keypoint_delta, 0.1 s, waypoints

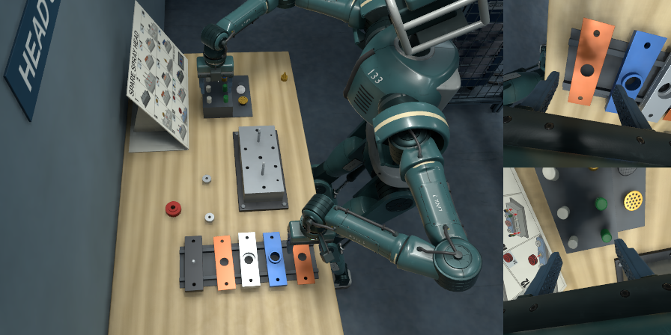R -65 1060 1021, 0 100 -1, 100 0 9, 75. L 197 1099 489, 0 100 0, -100 0 -9, 76. Base. Camera 1179, 4 83 56, 100 -5 0

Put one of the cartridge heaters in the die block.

R482515498534499505464499498 L502519500508500500489501501 B500500500
